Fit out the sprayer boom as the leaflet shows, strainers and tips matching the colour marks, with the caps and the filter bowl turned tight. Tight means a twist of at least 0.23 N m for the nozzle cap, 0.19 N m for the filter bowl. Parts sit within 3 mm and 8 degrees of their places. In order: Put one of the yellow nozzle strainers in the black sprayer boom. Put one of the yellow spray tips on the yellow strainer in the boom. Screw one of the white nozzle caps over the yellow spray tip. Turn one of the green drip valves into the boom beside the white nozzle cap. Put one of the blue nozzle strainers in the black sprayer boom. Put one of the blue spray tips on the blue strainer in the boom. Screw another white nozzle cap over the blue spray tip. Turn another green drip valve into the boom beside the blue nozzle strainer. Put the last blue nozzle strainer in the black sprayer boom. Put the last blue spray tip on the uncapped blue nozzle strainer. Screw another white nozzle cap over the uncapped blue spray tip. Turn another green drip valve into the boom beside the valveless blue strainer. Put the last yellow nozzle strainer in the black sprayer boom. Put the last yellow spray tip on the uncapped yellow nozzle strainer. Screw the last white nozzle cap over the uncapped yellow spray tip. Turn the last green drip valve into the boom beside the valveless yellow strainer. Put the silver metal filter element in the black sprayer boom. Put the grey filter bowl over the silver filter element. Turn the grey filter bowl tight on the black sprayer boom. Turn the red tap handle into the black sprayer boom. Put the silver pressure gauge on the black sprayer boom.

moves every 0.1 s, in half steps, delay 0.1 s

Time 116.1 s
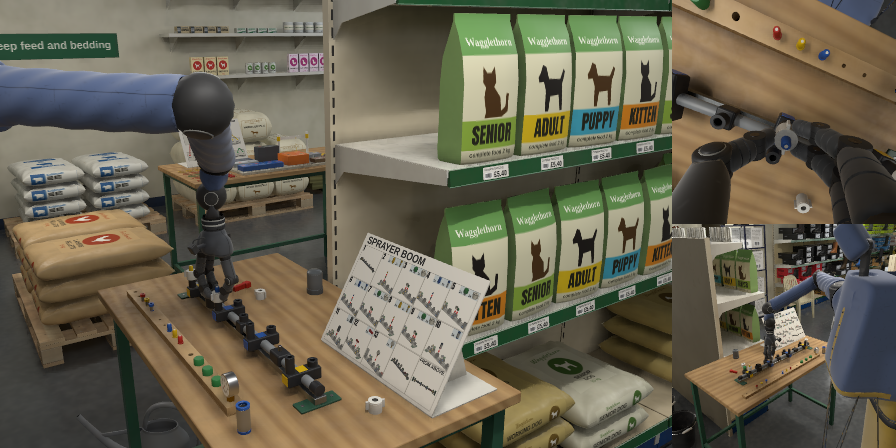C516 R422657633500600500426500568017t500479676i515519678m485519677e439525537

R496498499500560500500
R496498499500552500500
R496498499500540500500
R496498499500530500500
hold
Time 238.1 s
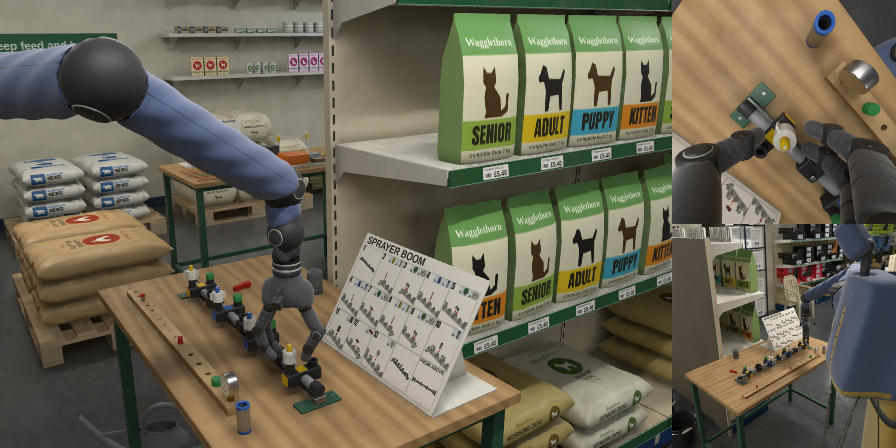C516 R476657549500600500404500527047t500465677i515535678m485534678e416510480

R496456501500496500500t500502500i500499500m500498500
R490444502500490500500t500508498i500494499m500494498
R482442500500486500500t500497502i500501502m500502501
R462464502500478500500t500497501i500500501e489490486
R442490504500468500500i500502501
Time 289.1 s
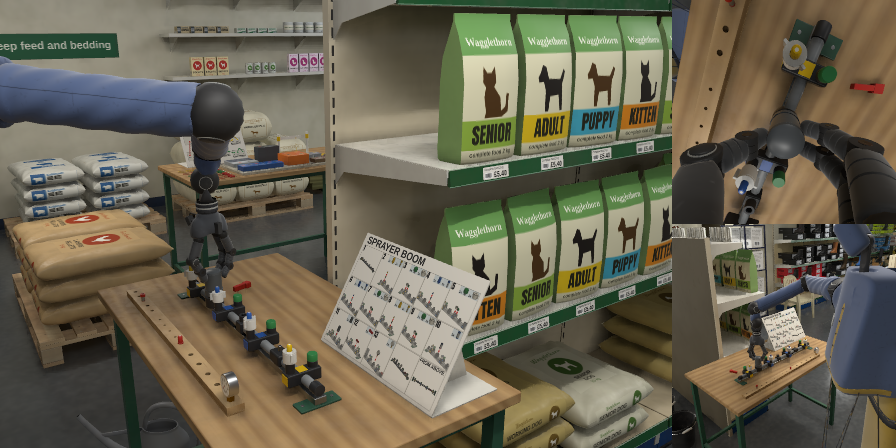C516 R414653658500600500568500574038t500469676i515530678m485530678e440531560

R498500498498542502500
R496500499500530500500
R497500496500516500500
R497500496500506500500
hold
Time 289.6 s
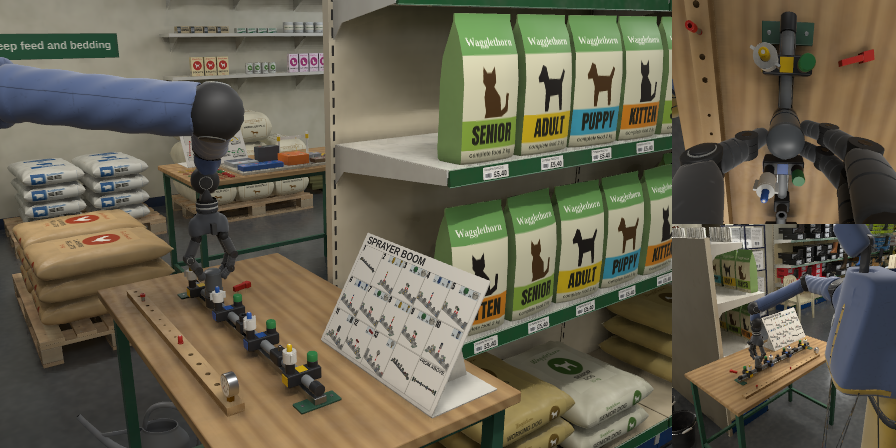C516 R414653658500600500586500551038t500469676i515530678m485530678e440530560

hold
Rt500508498i500494498m500494498
R497498496t500499500i500499500m500499500
Rt500498500i500501500m500501500
R497498496500498500500t500497500i500503500m500503500
R497498496500486500500t500497500i500504500m500504500
R497496496500472500500t500492500i500508500m500509500
R497494496500454500500t500490500i500510500m500510500
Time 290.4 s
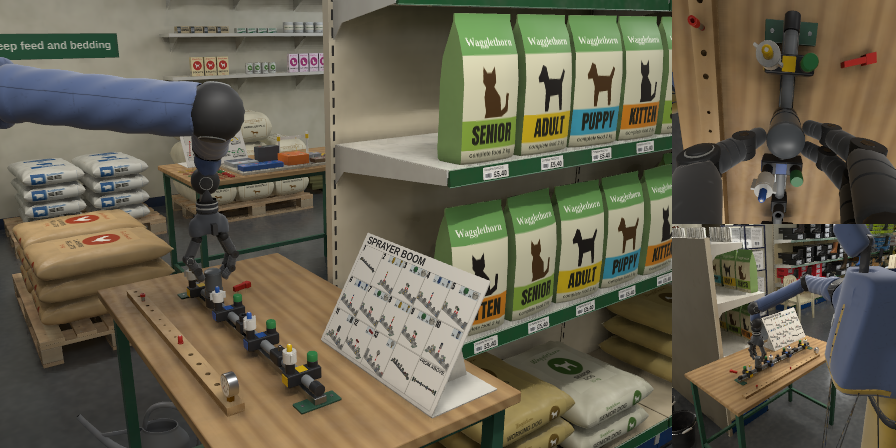C516 R414653658500600500582500557046t500465676i515534678m485534678e440530560

R496496499500438500500i500508500
R498496498500424500500
R498496498500412500500
R500496498500406500500e500494502
R498498498500402500500
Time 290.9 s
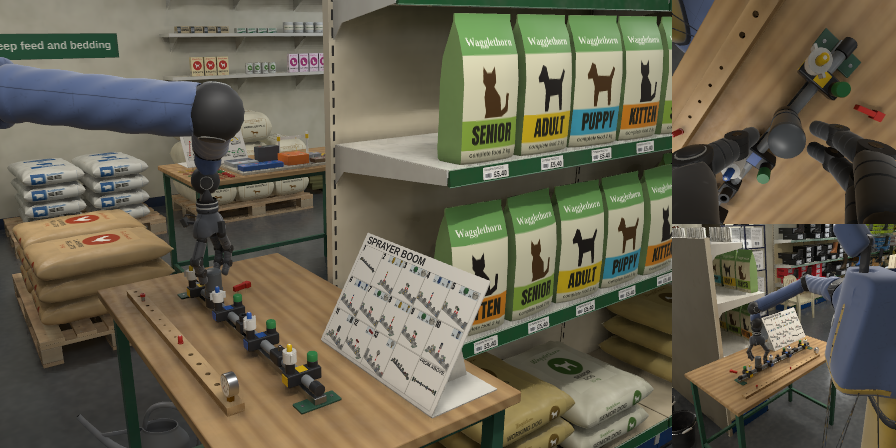C516 R414653658499600500521500598064t500456676i515542678m485542678e440530560

R498496500500402500500
R500496498500402500500
R500496498500402500500
R500498498500404500500
R498498500500404500500
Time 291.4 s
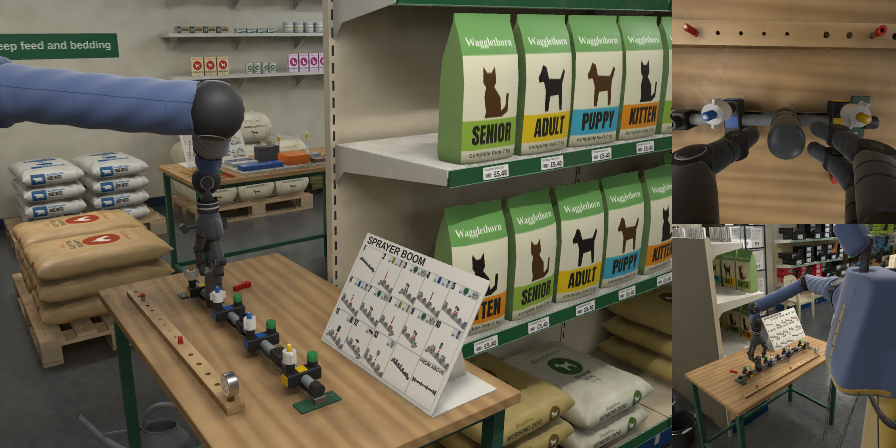C516 R414653658499600499435500576064t500456676i515542678m485542678e440530560

R498496500502404500500e500494502
R498496498502402500500
R498496500500402500500
R498498498500402500500
R498498500500402500500
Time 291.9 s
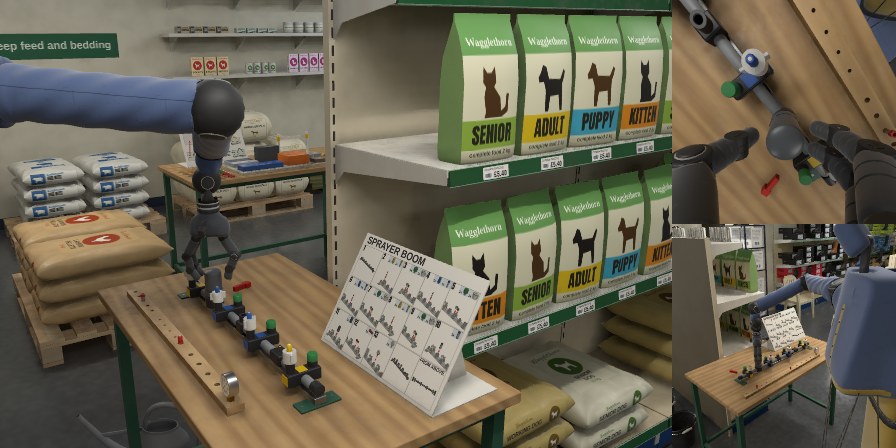C516 R414653658499600499400500505064t500456676i515542678m485542678e440529560

R498496500502402500500
R496496501502404500500e501494504
R498496500500404498500
R496496501500402500500
R496498499500402500500
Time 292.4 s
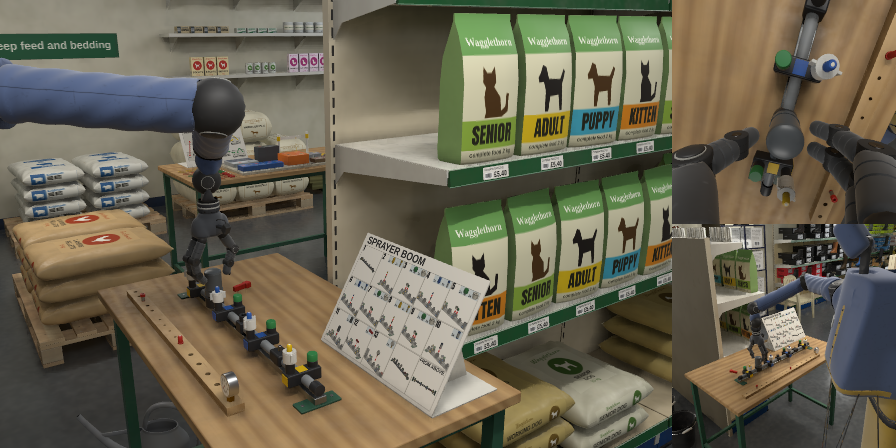C516 R415652659500600500434500425064t500456676i515542678m485542678e440528561

R495498497500404500500
R496496499500404500500
R496496499502402500500
R496496499502402500500e500494500
R496496499500404500500
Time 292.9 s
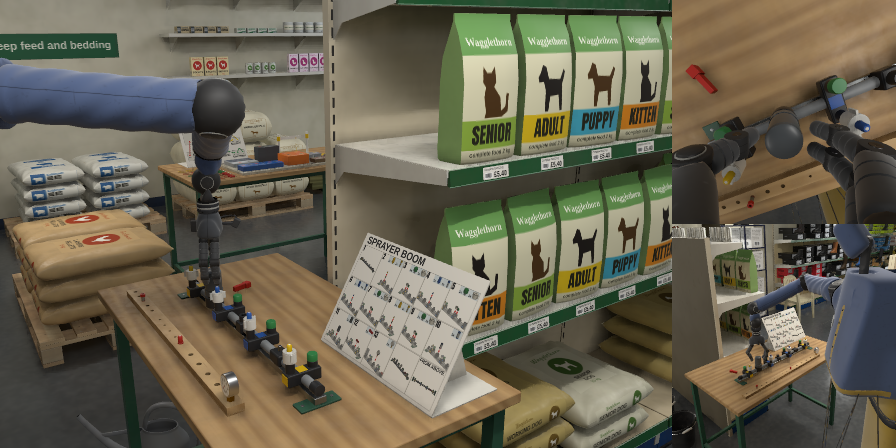C516 R414653658500600500519500402064t500456676i515542678m485542678e440529561

R496496499500402500500
R495498497500404500500
R497496496500406500500
R497496496500414500500
R497496496500426500500e500494500
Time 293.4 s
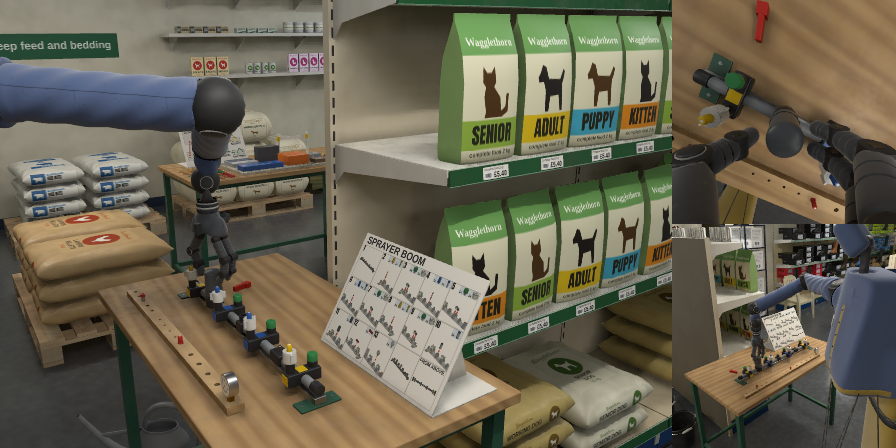C516 R414653658500600500588500453064t500456676i515542678m485542678e440528562

R496498499500442500500
R496496499500456500500
R498498498500474500500
hold
hold
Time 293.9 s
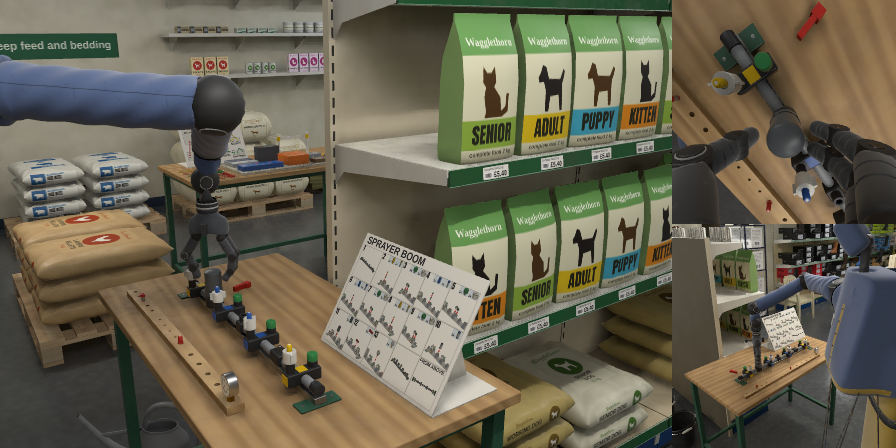C516 R414653658500600500600500492064t500456676i515542678m485542678e440527562

Rt500501500i500499500m500498500
Rt500505500i500495500m500495500
hold
Rt500505500i500495500m500495500
Rt500504500i500495500m500495500
Rt500504500i500495500m500495500
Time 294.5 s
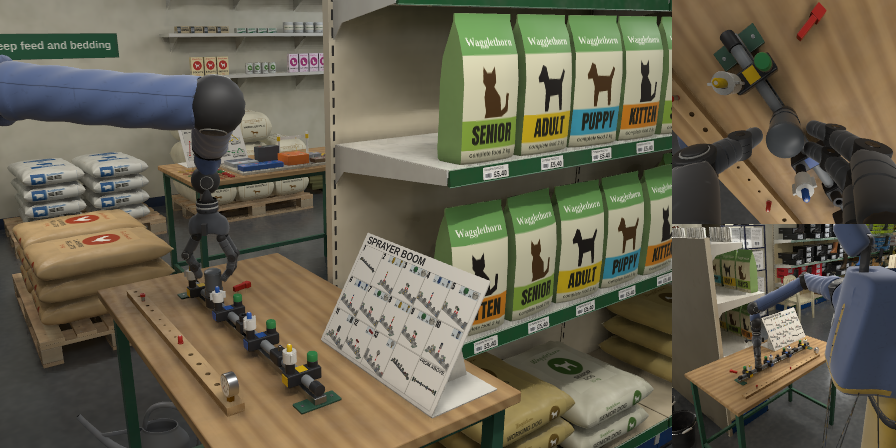C516 R414653658500600500600500492054t500461676i515538678m485537678e440527562

Rt500504500i500495500m500495500
Rt500504500i500495500m500495500
Rt500504500i500495500m500495500
Rt500504500i500495500m500495500
Rt500499500i500501500m500499500
Rt500504499i500497499m500497499
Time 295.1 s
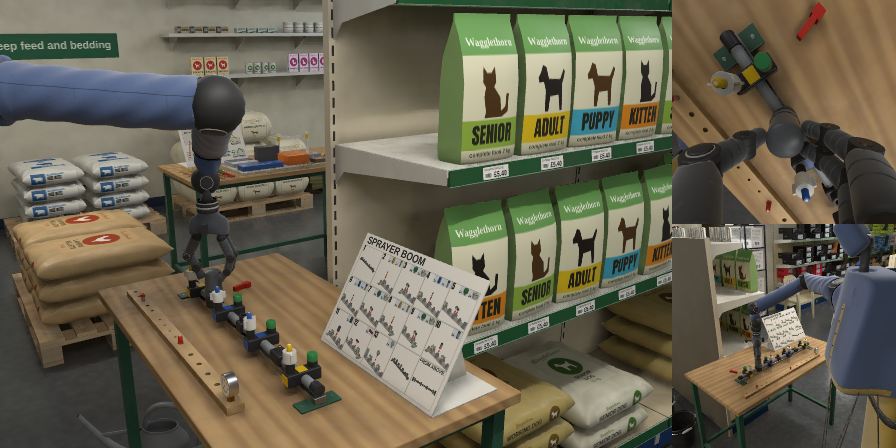C516 R414653658500600500600500492040t500468676i515531678m485529678e440527562

Rt500510497i500493498m500493498
Rt500516496i500488497m500489497
Rt500514496
Rt500514496i500488497m500489497
R498496498500506500500
R498496498500516500500
R498496498500530500500
R498496498500542500500
R498496498500554500500
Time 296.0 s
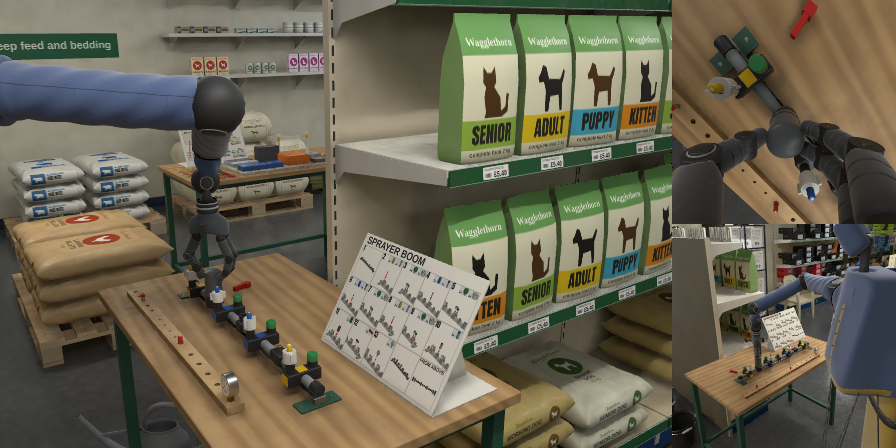C516 R414653658500600500598500480039t500468676i515530678m485529678e440527562

R498496498500562500500
R498496498500566500500
R498496498500568498500
R498496498500564498500
R498496498500554500500e500496500
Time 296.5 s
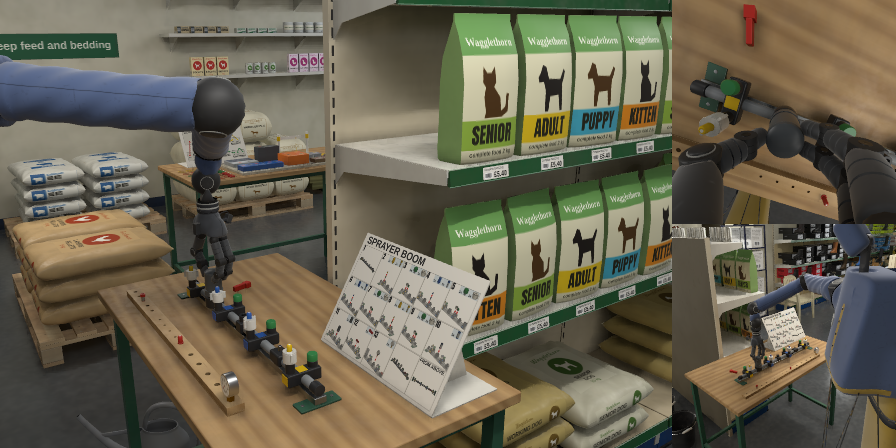C516 R414653658500600500573500431039t500468676i515530678m485529678e440528562

R500496498500542500500
R500496498500532500500
R498496498500518500500
hold
hold
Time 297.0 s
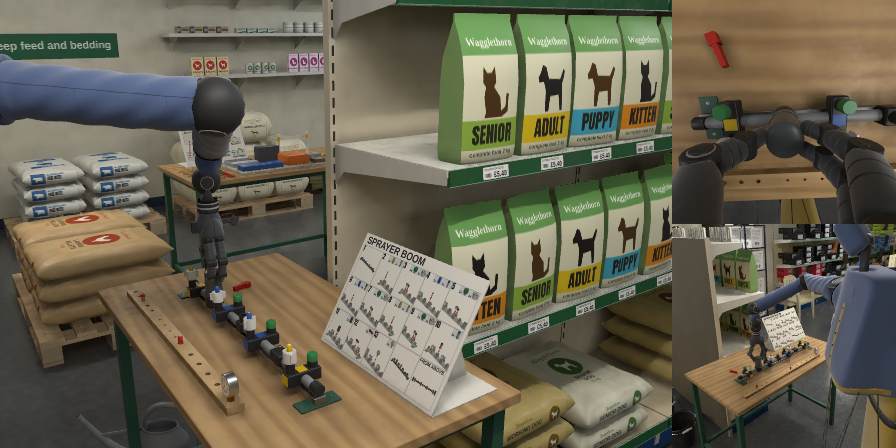C516 R414653658499600500544500410039t500468676i515530678m485529678e440528562

R498496498500500498500
hold
R498496498500508500500
R500498498500518500500
R500498498500530500500
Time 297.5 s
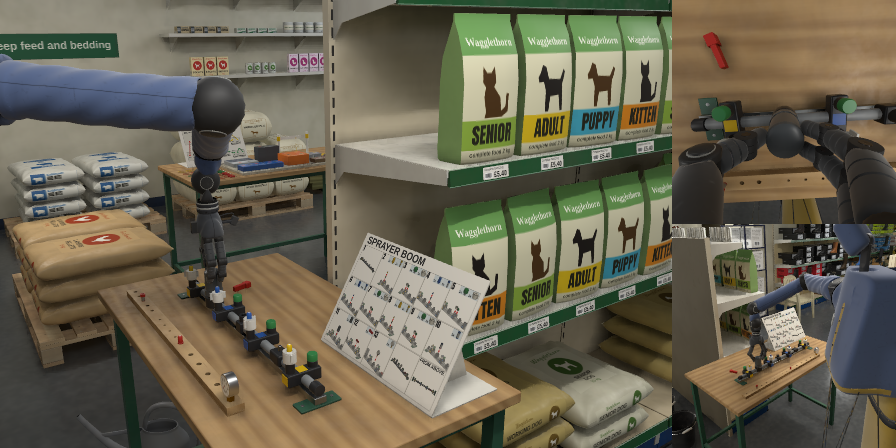C516 R414653659500600500542500409039t500468676i515530678m485529678e440528562

R499496496500542500500
R500496498500554500500
R500496498500564498500
R500496498500568498500
R500496498500570500500
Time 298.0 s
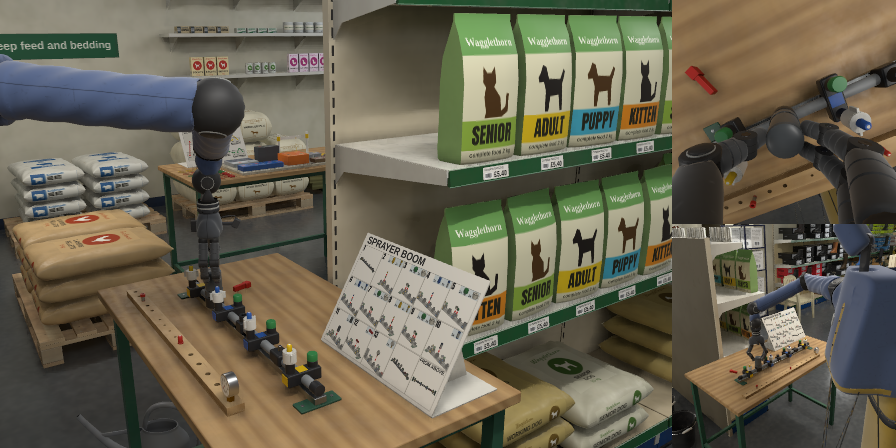C516 R414653659500600500501500400039t500468676i515530678m485529678e440528561

R499496496500570500500
R499496496500570500500
R499496496500570498500e500498502
R499496496500570498500
R499496496500564500500
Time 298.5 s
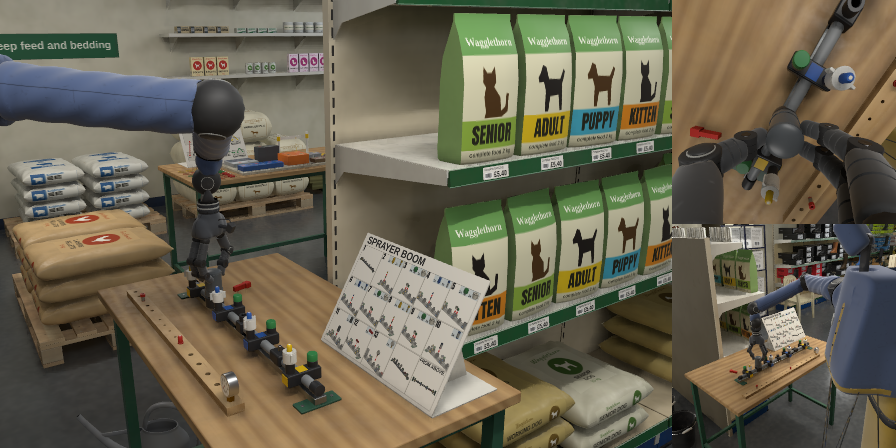C516 R414653659500600500441500419039t500468676i515530678m485529678e440529561

R499496496500556500500
R499496496500544500500
R499496496500532500500
R499496496500518500500
R499496496500508500500
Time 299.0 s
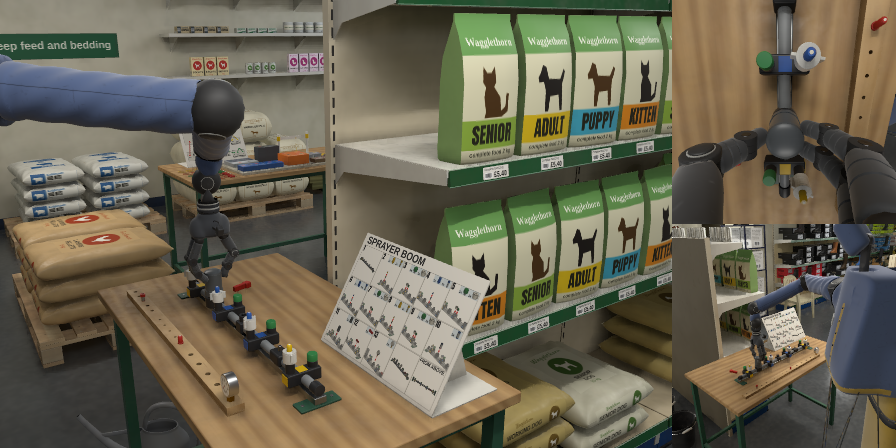C516 R414653659500600500411500455038t500468676i515530678m485529678e440529560

hold
hold
R499496496498510500500
R499496494498522500500
R499496494500534498500
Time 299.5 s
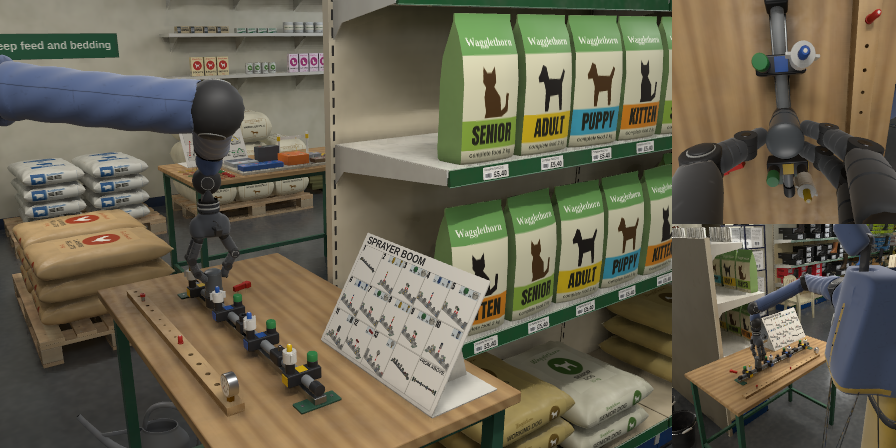C516 R414653659500600500409500459038t500468676i515530678m485529678e440529561

R499496494500546498500
R499496494500558500500
R499496494500564500500
R497496495500568500500e500496502
R497496495498570500500
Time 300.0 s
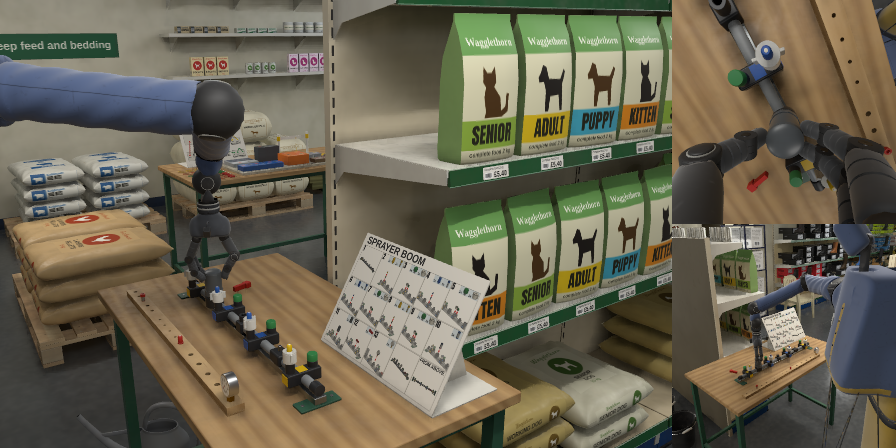C516 R415653659500600500400500502039t500468676i515530678m485529678e440530560

R497496495498570500500
R497496495500570500500
R497496495500570500500
R497496495500568500500
R495496495500560500500
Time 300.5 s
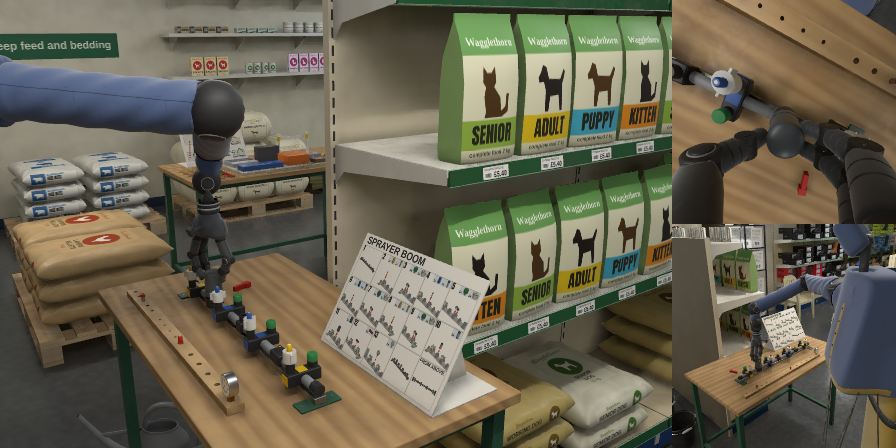C516 R415653658500600500422500562038t500469676i515530678m485529678e440529560

R495496495500552500500
R495496495498540500500
R495496495498528500500
R495496497500516500500
hold
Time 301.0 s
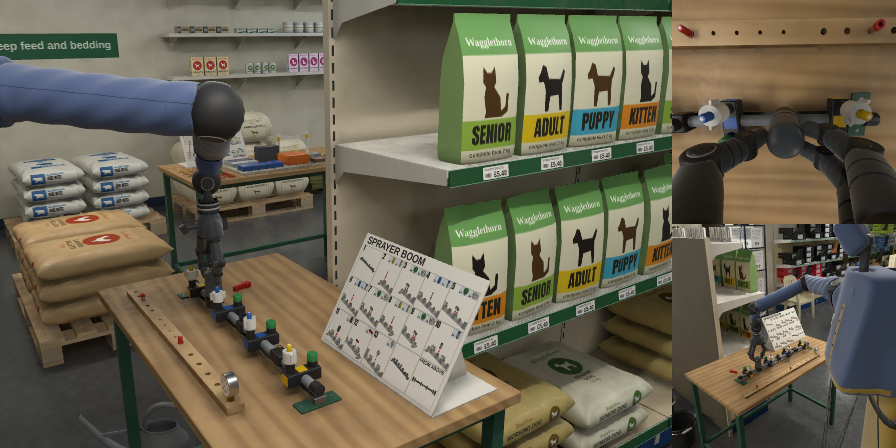C516 R415653658500600500456500590038t500469676i515530678m485529678e440530560

hold
R495496495498508500500
R495496495498520500500
R495496497500532500500
R495496497500542500500e500496502
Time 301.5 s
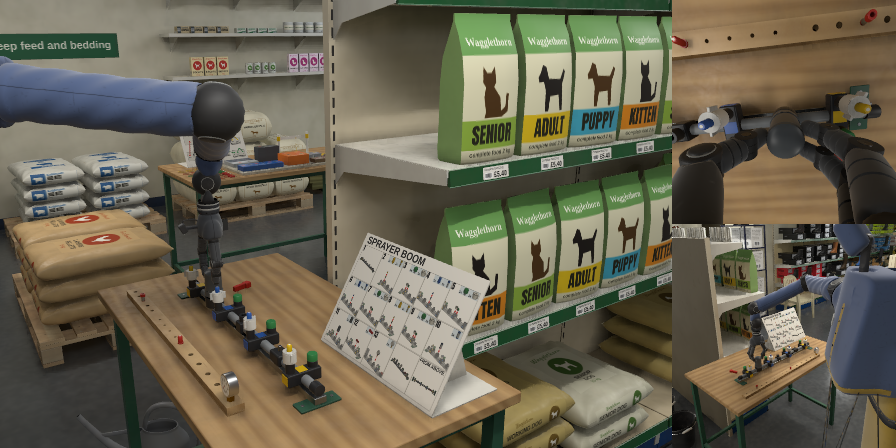C516 R415653658499600500463500593038t500469676i515530678m485529678e440530560

R495496497500554500500
R495498497500562500500
R493498497500566500500
R493498497498566500500
R495498497498564500500
